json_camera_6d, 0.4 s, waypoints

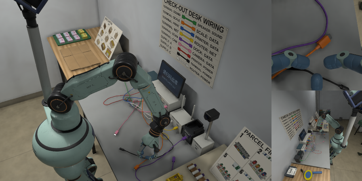R 38 362 1230, -38 88 29, -90 -42 11, 24, tips 0 -20 133, 17 10 133, -17 10 132. Base. Camera 1112, 0 -77 -63
{"arm": {"position": [0.038, 0.362, 1.230], "rotation": [-0.218, 0.220, -0.951, -0.900, -0.422, 0.108], "gripper": 0.024, "thumb": [0.000, -0.020, 0.133], "index": [0.017, 0.010, 0.133], "middle": [-0.017, 0.010, 0.132]}, "base": [0.000, 0.000, 0.000]}

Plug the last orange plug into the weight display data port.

{"arm": {"position": [-0.001, 0.414, 1.220], "rotation": [-0.177, 0.226, -0.958, -0.915, -0.396, 0.076], "gripper": 0.024, "thumb": [0.000, -0.020, 0.133], "index": [0.017, 0.010, 0.133], "middle": [-0.017, 0.010, 0.132]}, "base": [0.000, 0.000, 0.000]}
